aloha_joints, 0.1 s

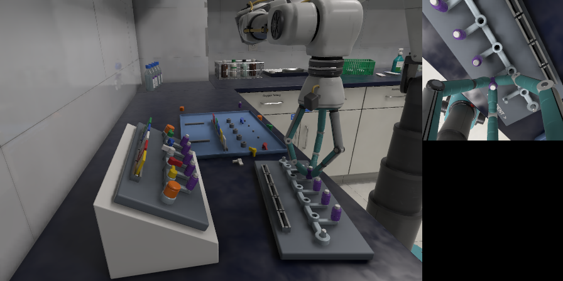R joints 68 30 -80 93 -109 90 -19, 488 -44 49, 0 0 -100, -16 -99 0, 8, tips 0 -10 198, 10 5 199, -9 5 199. Torso joints 441. Base. Camera 947 233 326, -53 -75 -38, -81 58 -2
[1.193, 0.531, -1.398, 1.631, -1.905, 1.566, -0.338, 0.05, 0.000, -0.010, 0.198, 0.010, 0.005, 0.199, -0.009, 0.005, 0.199, 0.441, 0.000, 0.000, 0.000]

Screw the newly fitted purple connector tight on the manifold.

[1.143, 0.530, -1.329, 1.644, -1.950, 1.604, 0.330, 0.03, 0.000, 0.004, 0.193, -0.011, -0.006, 0.190, 0.010, -0.006, 0.190, 0.440, 0.000, 0.000, 0.000]
